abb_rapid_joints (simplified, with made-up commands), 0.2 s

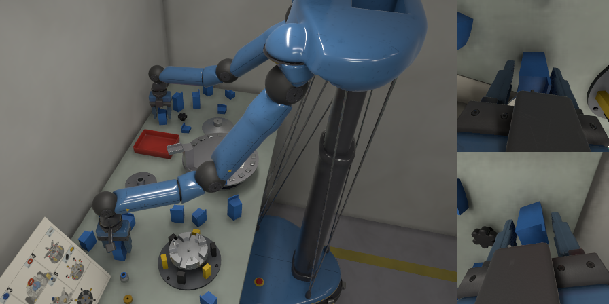R joints 2 40 45 0 -84 -105, 653 -231 40, 0 0 -100, 97 24 0, 56. L joints 30 30 63 0 -93 -107, 538 484 43, 0 0 -100, -97 -23 0, 56. Torso joints 773. Base. Camera 35 1120 1159, 16 -72 -68, -97 -23 2
T_ROB_R: MoveAbsJ [1.5,39.8,44.5,0.0,-84.4,-105.4], v10, fine, tool0;
T_ROB_R: g_MoveTo 56.3;
T_ROB_L: MoveAbsJ [30.5,29.8,62.6,0.1,-92.5,-107.2], v10, fine, tool0;
T_ROB_L: g_MoveTo 56.0;
Set_torso [773.1];
Set_base [0.0,0.0,0.0];

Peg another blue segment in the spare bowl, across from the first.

T_ROB_R: MoveAbsJ [1.6,40.3,41.7,0.0,-81.7,-105.4], v60, fine, tool0;
T_ROB_L: MoveAbsJ [30.5,29.7,60.9,0.1,-90.5,-107.2], v60, fine, tool0;
Set_base [0.1,0.0,0.0];
